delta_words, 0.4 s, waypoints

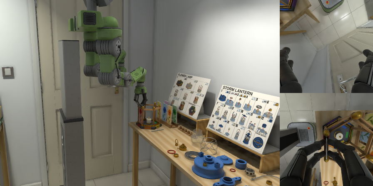R 13 453 1759, 2 100 3, 91 -3 40, 1, tips 18 -8 146, 18 9 146, -18 8 147, -18 -9 146. L -165 337 2099, 0 100 0, -99 0 15, 126, tips 18 96 131, 18 -96 133, -18 -97 133, -18 96 132. Base. Camera 1431, 0 20 98, 100 -2 0

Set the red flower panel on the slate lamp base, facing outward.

R down 1 tipright 1 open 24t500487501i500511501m500513500r500488501 L down 1 near 1 tipaway 0 close 1i500499499m500500500r500500500 B500500500
